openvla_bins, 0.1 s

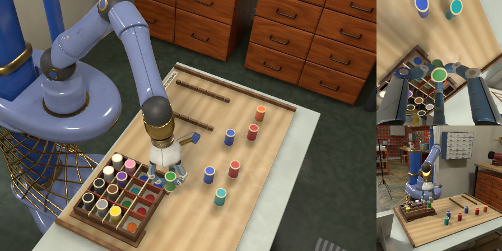R -50 146 1238, 10 71 69, -11 70 -71, 27, tips 0 -22 146, 18 10 145, -20 11 146. Base. Camera 1172, 6 -66 -75

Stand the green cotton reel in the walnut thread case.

107 129 125 129 127 129 22 128 128 128 128 128 128 128 128 128 128 128 128
